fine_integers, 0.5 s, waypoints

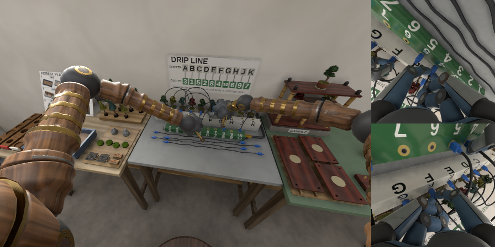R 884 -44 95, 50 51 -70, 49 49 72, 0, tips 0 32 124, 11 9 176, 0 -27 67, -11 9 177. L 784 73 60, 71 -3 -70, -70 3 -71, 0, tips 0 -33 124, 11 -10 177, 0 27 67, -10 -9 176. Base. Camera 113 13 698, 72 12 -68, 16 -99 0
88364,-4386,9471,10120,24505,10327,0,0,3245,12412,1083,928,17626,-9,-2687,6717,-1114,902,17683,78366,7289,6001,-17274,17950,-7469,0,0,-3270,12437,1144,-974,17702,-10,2675,6722,-1030,-946,17606,0,0,0

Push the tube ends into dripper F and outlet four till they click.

88555,-4235,9559,10300,24675,10001,85,0,3459,12136,186,-72,17193,93,838,2622,-196,-1,17249,78538,7266,6266,-17475,18124,-7318,16,0,-3411,12088,165,56,17270,100,-825,2621,-134,438,17205,1,16,4
